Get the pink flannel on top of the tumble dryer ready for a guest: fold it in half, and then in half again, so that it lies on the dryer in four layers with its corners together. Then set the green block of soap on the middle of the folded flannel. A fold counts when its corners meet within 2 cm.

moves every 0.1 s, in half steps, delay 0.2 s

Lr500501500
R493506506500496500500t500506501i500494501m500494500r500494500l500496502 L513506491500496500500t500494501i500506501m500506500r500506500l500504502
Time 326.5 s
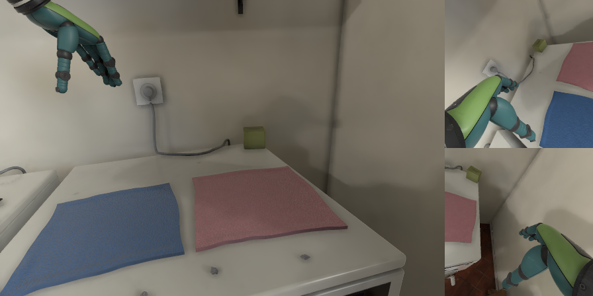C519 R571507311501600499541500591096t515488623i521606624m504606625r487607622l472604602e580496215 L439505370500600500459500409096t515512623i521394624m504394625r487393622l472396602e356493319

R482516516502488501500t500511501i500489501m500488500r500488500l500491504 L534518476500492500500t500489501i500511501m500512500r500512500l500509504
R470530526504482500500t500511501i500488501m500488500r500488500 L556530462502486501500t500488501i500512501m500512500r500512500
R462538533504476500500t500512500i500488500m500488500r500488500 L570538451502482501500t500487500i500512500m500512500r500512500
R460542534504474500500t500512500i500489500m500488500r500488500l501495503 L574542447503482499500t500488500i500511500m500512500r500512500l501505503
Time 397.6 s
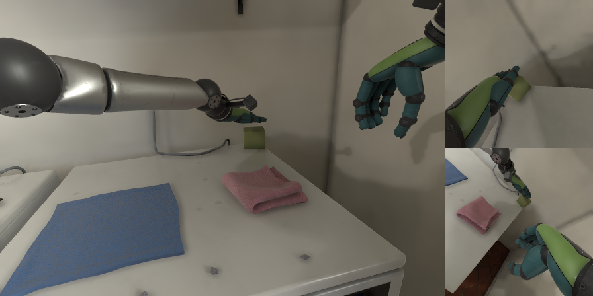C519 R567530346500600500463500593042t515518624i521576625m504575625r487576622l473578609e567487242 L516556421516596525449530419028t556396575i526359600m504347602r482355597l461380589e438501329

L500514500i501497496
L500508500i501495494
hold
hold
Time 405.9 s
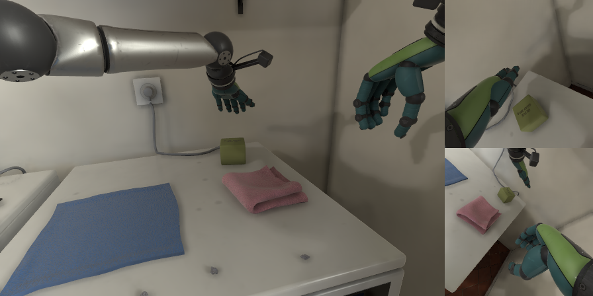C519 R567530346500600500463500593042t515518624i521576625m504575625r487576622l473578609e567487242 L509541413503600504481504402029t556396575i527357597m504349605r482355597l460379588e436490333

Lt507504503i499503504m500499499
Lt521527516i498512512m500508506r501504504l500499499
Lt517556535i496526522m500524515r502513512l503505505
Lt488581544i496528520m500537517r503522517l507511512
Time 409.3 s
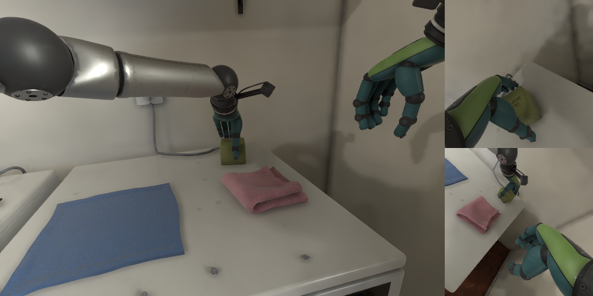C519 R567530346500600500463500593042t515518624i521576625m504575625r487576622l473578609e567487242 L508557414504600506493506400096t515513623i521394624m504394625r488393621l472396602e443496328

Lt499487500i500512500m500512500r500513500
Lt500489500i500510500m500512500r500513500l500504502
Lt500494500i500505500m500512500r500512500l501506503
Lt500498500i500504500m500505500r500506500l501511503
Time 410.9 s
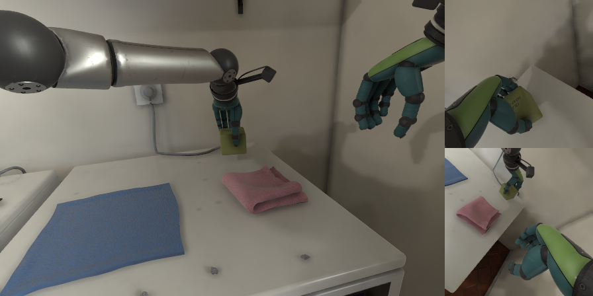C519 R567530346500600500463500593042t515518624i521576625m504575625r487576622l473578609e567487242 L509548412504600506495506400065t516493625i521413625m504413625r487414621l472415609e439494331

L522466411499480502500
L524476407499478502500
L523486414497480501500
L521494424497482501500
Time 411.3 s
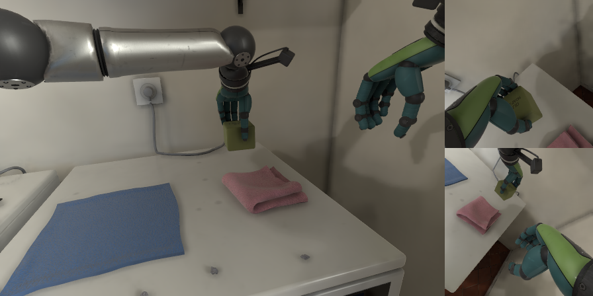C519 R567530346500600500463500593042t515518624i521576625m504575625r487576622l473578609e567487242 L512541399503600507506507400065t516493624i521413625m504413625r487414621l473414609e434492333

L519500432500484500500
L517504435500484500500
L517510437497484501500t498476497l500502501e523508489
L518514438497486501500e527508486
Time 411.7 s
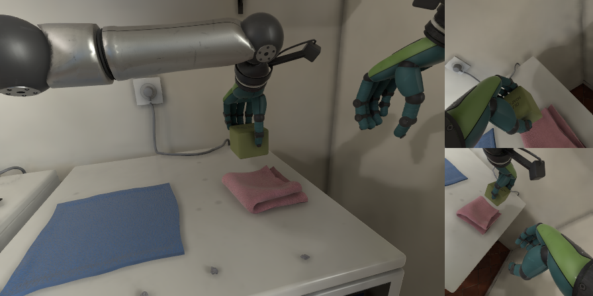C519 R567530346500600500463500593042t515518624i521576625m504575625r487576622l473578609e567487242 L517539380502600508522507403065t516493624i521413625m504413625r487414621l473414609e437495331

L515516445499488502500
L512518457499490502500
L506514474500494500500t498476497l500501500
L503506488
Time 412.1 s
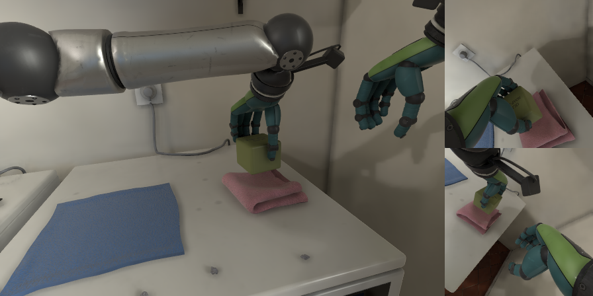C519 R567530346500600500463500593042t515518624i521576625m504575625r487576622l473578609e567487242 L520542369502600507531506405065t516493624i521413625m504413625r487414621l473414609e442497328

hold
hold
L496512503
L492528503
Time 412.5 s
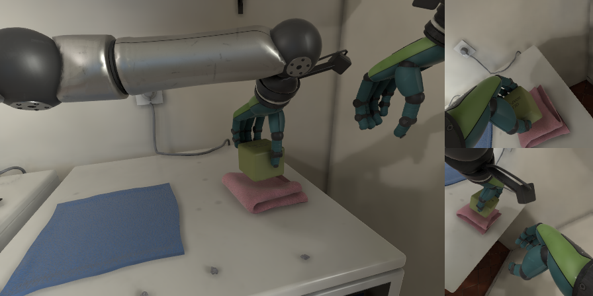C519 R567530346500600500463500593042t515518624i521576625m504575625r487576622l473578609e567487242 L521544365501600507533507406065t515493624i521413625m504413625r487414621l473414609e443499327

L495530502
L501522498
L508514497
L511510496
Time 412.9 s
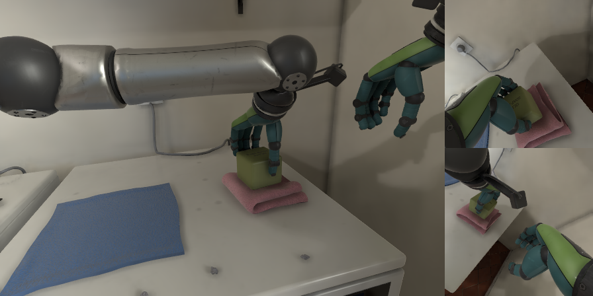C519 R567530346500600500463500593042t515518624i521576625m504575625r487576622l473578609e567487242 L520549366501600507533506406065t515493624i521413625m504413625r487414621l473414609e442501327

L508506497
L504504497
L500502500
hold
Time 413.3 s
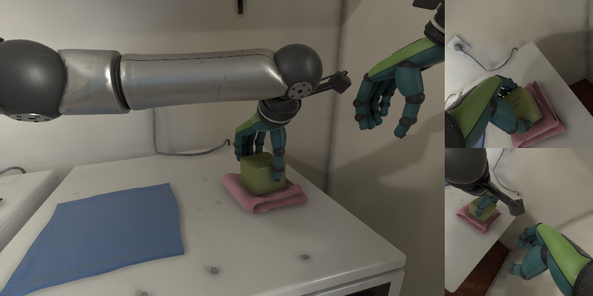C519 R567530346500600500463500593042t515518624i521576625m504575625r487576622l473578609e567487242 L522552365501600507533506406065t515493624i521413625m504413625r487414621l473414609e444502325

hold
L505500498
L510500498
L512498497
L510498498
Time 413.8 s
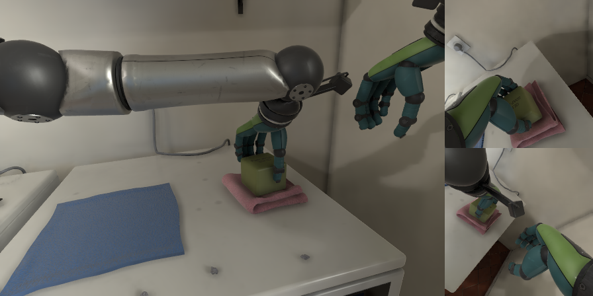C519 R567530346500600500463500593042t515518624i521576625m504575625r487576622l473578609e567487242 L522552365501600507533506406065t515493624i521413625m504413625r487414621l473414609e445502325

hold
L503500499
L501500498500498500500
hold
